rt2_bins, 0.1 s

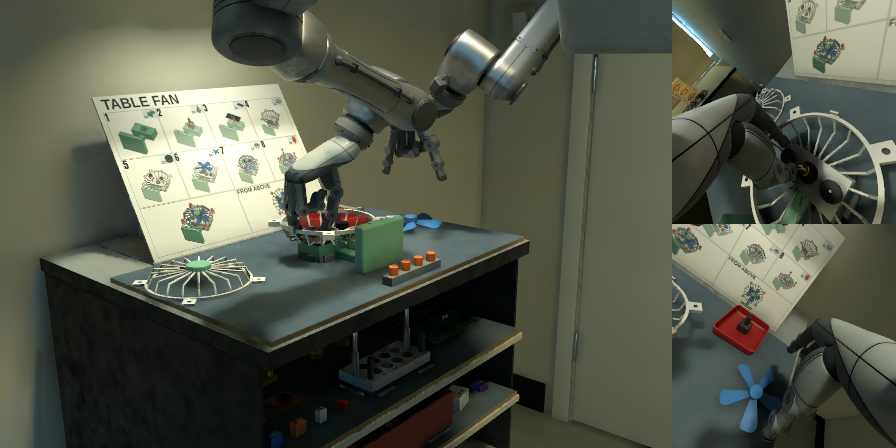R 663 -260 113, 0 0 -100, 99 13 0, 73, tips 9 -10 133, 16 112 134, 7 47 80, -11 44 71. L 623 7 63, 0 0 -100, -35 -94 -1, 14, tips 15 -29 134, 16 -72 135, 7 -47 78, -11 -43 70. Camera -245 675 346, 75 -62 -25, -64 -77 -2

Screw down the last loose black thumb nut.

0 128 128 128 128 128 128 74 128 128 128 128 128 128 128 128 128 128 128 128 128 128 128 128 128 128 233 128 127 128 128 129 128 128 128 128 128 128 128
